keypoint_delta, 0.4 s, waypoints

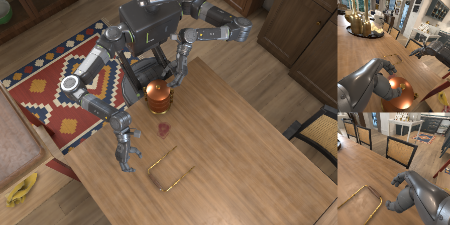R -143 1195 262, 48 85 -22, -49 6 -87, 51, tips 15 15 124, 23 81 125, 6 81 125, -10 40 66, -21 39 60. L -3 1087 635, -68 64 -35, -45 0 89, 47, tips 16 -16 124, 24 -77 125, 7 -78 125, -10 -41 62, -21 -39 58. Base. Camera 1331, 0 92 39, 100 0 0

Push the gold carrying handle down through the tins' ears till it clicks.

R584545462470522481434515496t500496500i500500500m500500500r500500500l500500500 L596490533496498497504498491t499500500i500500500m500500500r500500503l500500501 B500500500
